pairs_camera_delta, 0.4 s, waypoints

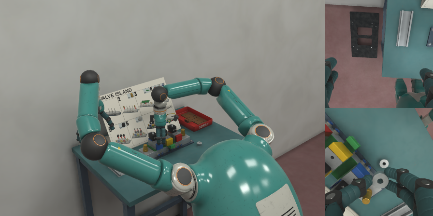R -7 151 1726, 3 90 43, 4 43 -90, 16, tips 0 -17 145, 12 16 146, -12 17 146. L -270 101 1514, 3 90 44, 79 -29 54, 126, tips 0 75 145, 12 -74 147, -12 -74 147. Base. Camera 1007, -3 -90 -44

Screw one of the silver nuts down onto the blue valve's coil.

R: position x=-25 y=-52 z=+26 rotation rx=-1.1 ry=-44.0 rz=-21.1 grip=-15 thumb thumb_x=+0 thumb_y=+15 thumb_z=-6 index index_x=+0 index_y=-11 index_z=-4 middle middle_x=+0 middle_y=-11 middle_z=-4 | L: position x=+0 y=+0 z=+0 | base forward=+0 left=+0 turn_left=+0.0
